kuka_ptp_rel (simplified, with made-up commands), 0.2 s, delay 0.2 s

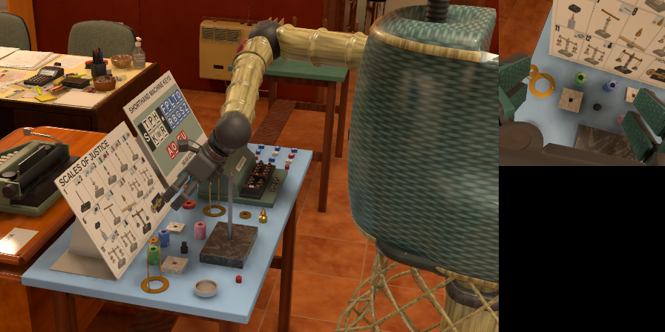R joints 87 21 75 127 -140 -85 102, 600 111 225, 60 12 -79, 18 -98 -1, 112. Torso joints 795. Base. Camera -141 1404 997, 35 -83 -42, -92 -40 3

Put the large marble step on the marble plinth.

PTP_REL {A1 -2.58, A2 -0.30, A3 -2.43, A4 -0.80, A5 -3.85, A6 0.59, A7 1.25}
GRIP(73.0)
